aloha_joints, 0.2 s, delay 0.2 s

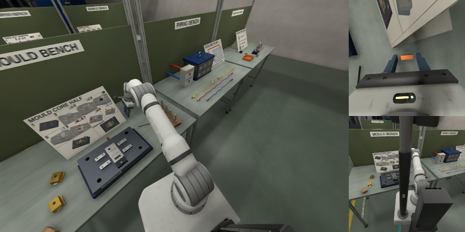R joints -4 64 55 24 64 -106, 766 133 38, -5 37 -93, 99 15 1, 51. Torso joints 533. Base. Head -29 47. Camera -6 112 714, 60 -33 -73, -48 -88 0
[-0.071, 1.119, 0.960, 0.421, 1.121, -1.853, 0.47, 0.533, 0.000, 0.000, 0.000, -0.501, 0.818]

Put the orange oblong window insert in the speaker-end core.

[-0.075, 1.126, 0.966, 0.425, 1.105, -1.847, 0.47, 0.533, 0.000, 0.000, -0.001, -0.500, 0.820]
